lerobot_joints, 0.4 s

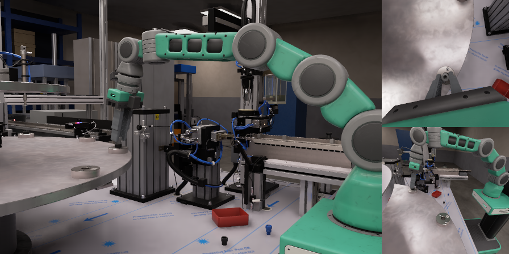R joints -6 43 4 46 0 73 0, 738 70 1050, 24 2 -97, 10 -99 0, 22. Torso joints 505. Camera -23 734 1169, 59 -80 -9, -81 -59 1
{"j1.pos": -6.0, "j2.pos": 42.8, "j3.pos": 4.1, "j4.pos": 46.4, "j5.pos": 0.4, "j6.pos": 72.6, "j7.pos": -0.3, "grip.pos": 20, "t1.pos": 505.0}

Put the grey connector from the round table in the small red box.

{"j1.pos": -6.0, "j2.pos": 43.3, "j3.pos": 3.3, "j4.pos": 45.3, "j5.pos": 0.5, "j6.pos": 74.0, "j7.pos": -0.4, "grip.pos": 0, "t1.pos": 505.0}
